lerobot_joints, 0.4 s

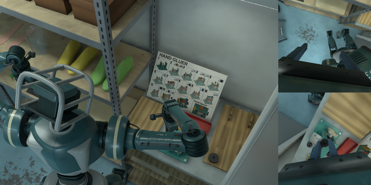R joints 29 117 -49 134 -85 61 91, 249 -418 161, 0 0 -100, 91 42 0, 23. L joints 130 60 -75 128 -39 113 -118, 229 221 432, 0 0 -100, -34 -94 0, 110. Torso joints 379. Base. Camera -504 -402 1421, 61 11 -79, 14 -99 -2
{"right_j1.pos": 28.8, "right_j2.pos": 116.7, "right_j3.pos": -49.4, "right_j4.pos": 134.2, "right_j5.pos": -84.7, "right_j6.pos": 61.5, "right_j7.pos": 90.6, "right_grip.pos": 21, "left_j1.pos": 130.5, "left_j2.pos": 59.8, "left_j3.pos": -74.8, "left_j4.pos": 127.7, "left_j5.pos": -39.4, "left_j6.pos": 112.8, "left_j7.pos": -118.1, "left_grip.pos": 100, "t1.pos": 378.9, "forward.pos": 0.0, "left.pos": 0.0, "turn_left.pos": 0.0}

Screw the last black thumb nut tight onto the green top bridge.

{"right_j1.pos": 28.8, "right_j2.pos": 116.7, "right_j3.pos": -49.5, "right_j4.pos": 134.2, "right_j5.pos": -84.7, "right_j6.pos": 61.5, "right_j7.pos": 85.1, "right_grip.pos": 17, "left_j1.pos": 130.5, "left_j2.pos": 59.8, "left_j3.pos": -74.8, "left_j4.pos": 127.7, "left_j5.pos": -39.4, "left_j6.pos": 112.8, "left_j7.pos": -118.1, "left_grip.pos": 100, "t1.pos": 378.9, "forward.pos": 0.0, "left.pos": -0.1, "turn_left.pos": 0.0}
